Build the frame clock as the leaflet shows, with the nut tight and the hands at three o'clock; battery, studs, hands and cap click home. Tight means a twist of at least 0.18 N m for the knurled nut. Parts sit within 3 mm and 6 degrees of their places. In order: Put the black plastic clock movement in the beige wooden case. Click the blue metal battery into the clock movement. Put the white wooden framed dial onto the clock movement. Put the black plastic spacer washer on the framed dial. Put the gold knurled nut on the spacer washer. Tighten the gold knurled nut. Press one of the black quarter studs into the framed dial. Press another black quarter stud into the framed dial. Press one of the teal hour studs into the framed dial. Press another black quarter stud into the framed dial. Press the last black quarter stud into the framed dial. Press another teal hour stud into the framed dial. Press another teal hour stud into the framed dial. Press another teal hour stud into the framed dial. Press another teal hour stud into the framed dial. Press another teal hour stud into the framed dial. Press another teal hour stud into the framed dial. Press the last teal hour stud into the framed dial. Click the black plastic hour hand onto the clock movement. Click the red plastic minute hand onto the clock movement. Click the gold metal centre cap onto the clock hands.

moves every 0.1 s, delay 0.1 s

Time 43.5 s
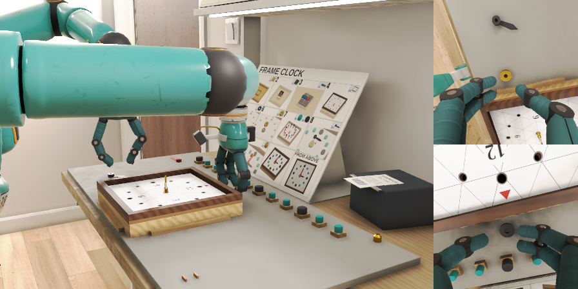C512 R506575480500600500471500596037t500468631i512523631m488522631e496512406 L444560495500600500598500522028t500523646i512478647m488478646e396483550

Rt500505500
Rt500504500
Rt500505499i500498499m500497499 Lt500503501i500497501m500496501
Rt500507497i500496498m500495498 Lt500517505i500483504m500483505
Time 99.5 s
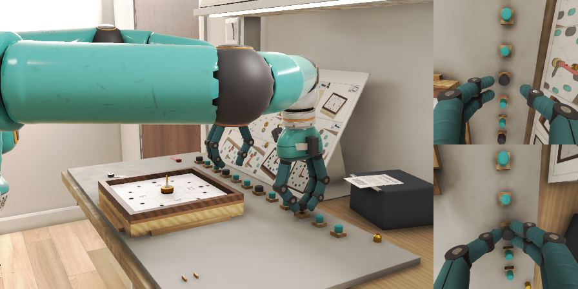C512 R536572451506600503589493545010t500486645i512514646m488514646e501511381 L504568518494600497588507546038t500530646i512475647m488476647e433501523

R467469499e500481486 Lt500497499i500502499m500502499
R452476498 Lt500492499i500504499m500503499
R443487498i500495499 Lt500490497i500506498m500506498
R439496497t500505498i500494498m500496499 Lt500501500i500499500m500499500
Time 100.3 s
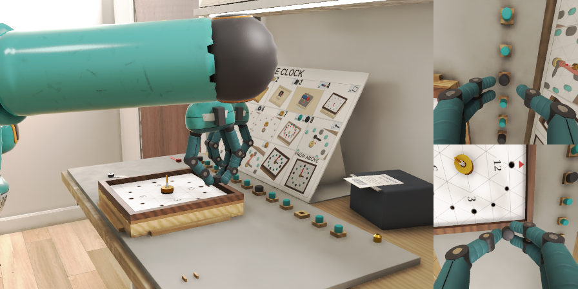C512 R493558450507600503589492545009t500487645i512514646m488513646e502503374 L504568518494600497588507546030t500524645i512477646m488477646e433501523

R465515499t500507497i500493498
R480520500t500506497
R492513500t500506498i500494498
R498504500500500501500t500505498m500497499
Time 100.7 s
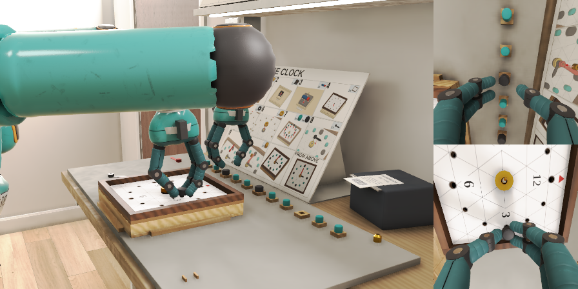C512 R480565449507600503589493545009t500487645i512514647m488513646e502505377 L504568518494600497588507546030t500524646i512477646m488477646e433501523

Rt500504498i500495498
hold
Rm500498499
R501502500
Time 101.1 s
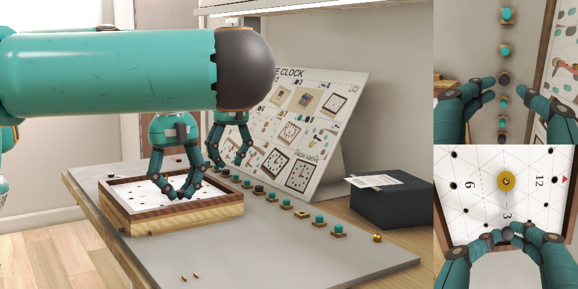C512 R480565449506600503589493545010t500486645i512514646m488513646e502506377 L504568518494600497588507546030t500524646i512477646m488477646e433501523

R502504500
R502505499
R501506499
R500506500
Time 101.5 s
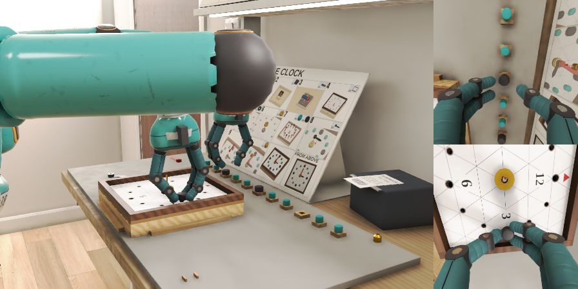C512 R481567449506600503589493545010t500486645i512514646m488513646e502507377 L504568518494600497588506546030t500524646i512477646m488477646e433501523

R500506501
R500500500
Rt500505499i500494498m500497499
hold
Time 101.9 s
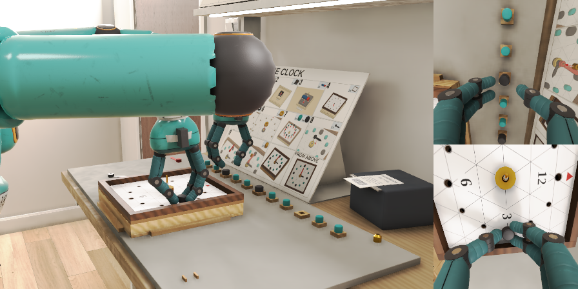C512 R481567449506600503589493545010t500487644i512514646m488513646e502507377 L504568518494600497588506546030t500524646i512477646m488477646e433501523

hold
hold
hold
R501499501i500495499m500498500
R501498501
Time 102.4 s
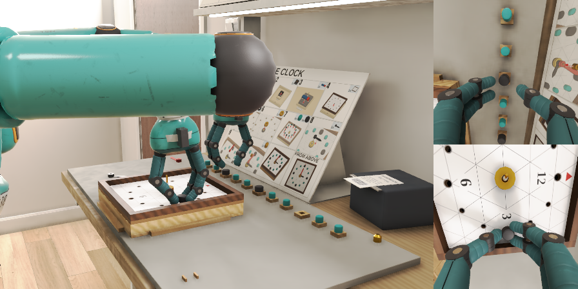C512 R481567449506600503589493545009t500487645i512514646m488513646e502507377 L504568518494600497588507546030t500524646i512477646m488477646e433501523

Ri500495498
Rt500504498m500497499
hold
hold
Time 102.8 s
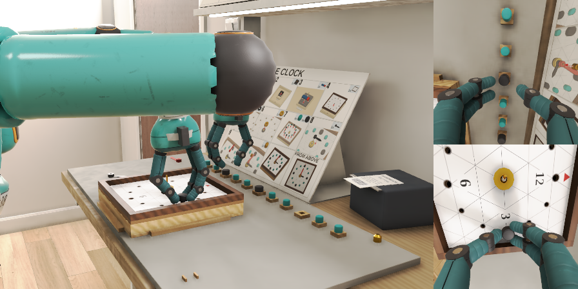C512 R481567449506600503589493545010t500487645i512514647m488514646e502507377 L504568518494600497588506546030t500524646i512477646m488477646e433501523

R499501500
R498502500
R499504500
R500504500
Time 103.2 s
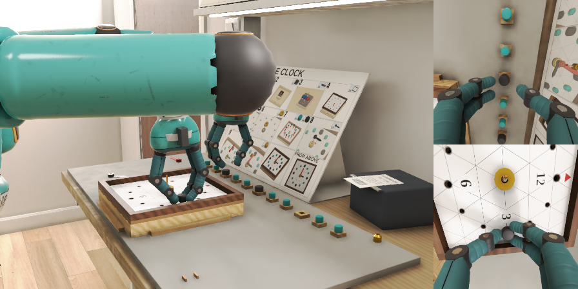C512 R481567449506600503589493545010t500486645i512514646m488513646e502507377 L504568518494600497588506546030t500524646i512477646m488477646e433501523

R500500500
Rt500505499i500494498
hold
hold
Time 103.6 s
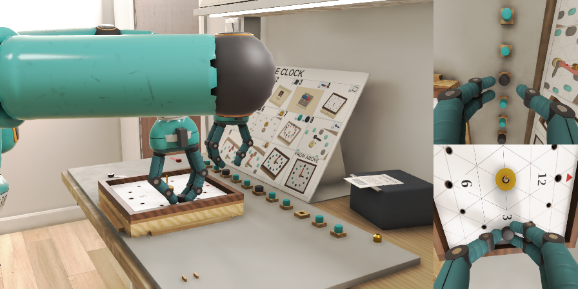C512 R480567449506600503589493545010t500487644i512514646m488513646e502507377 L504568518494600497588506546030t500524646i512477646m488477646e433501523

hold
hold
R500499500i500495498
R500498500
